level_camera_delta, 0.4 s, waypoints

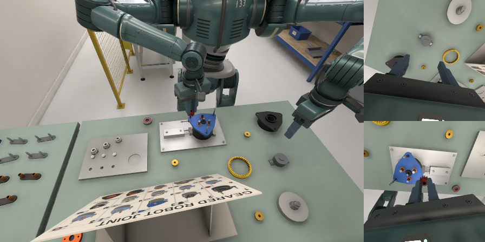R 30 440 432, -1 100 0, -90 -1 -43, 16. L 364 419 321, 1 100 1, -88 1 -47, 73. Base. Camera 605, -1 76 65, 100 1 0

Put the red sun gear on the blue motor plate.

R555520515499498499493 L500500500 B500500500
